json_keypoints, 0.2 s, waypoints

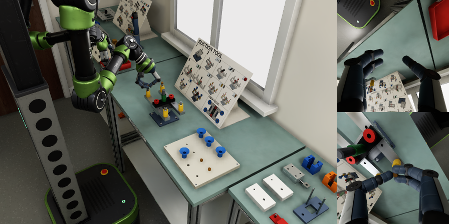R 385 -100 143, 7 -8 -99, -76 64 -10, 0, tips 0 -8 129, 12 7 130, -12 10 130. L 318 165 188, 26 -6 -96, 68 72 14, 42, tips 0 30 145, 12 -29 146, -12 -29 146. Base. Camera -213 -1152 970, 43 64 -63, 83 -56 -1
{"right": {"points": [376.9, -90.3, 262.2, 392.6, -106.4, 143.9, 377.4, -93.6, 141.8], "thumb": [0.0, -8.1, 128.6], "index": [11.5, 6.8, 129.7], "middle": [-11.5, 9.5, 130.5]}, "left": {"points": [287.5, 171.5, 303.4, 339.4, 186.8, 192.0, 297.2, 142.8, 183.3], "thumb": [0.0, 30.1, 145.4], "index": [11.5, -28.6, 146.4], "middle": [-11.5, -28.6, 146.4]}, "base": [0.0, 0.0, 0.000]}

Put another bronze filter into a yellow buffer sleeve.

{"right": {"points": [376.5, -89.4, 254.9, 392.4, -105.5, 136.6, 377.2, -92.7, 134.5], "thumb": [0.0, -5.1, 127.1], "index": [11.5, 6.0, 129.0], "middle": [-11.5, 6.0, 128.9]}, "left": {"points": [287.7, 171.6, 303.3, 339.8, 187.1, 191.9, 297.3, 142.7, 183.2], "thumb": [0.0, 29.8, 145.4], "index": [11.5, -28.1, 146.3], "middle": [-11.5, -28.0, 146.3]}}
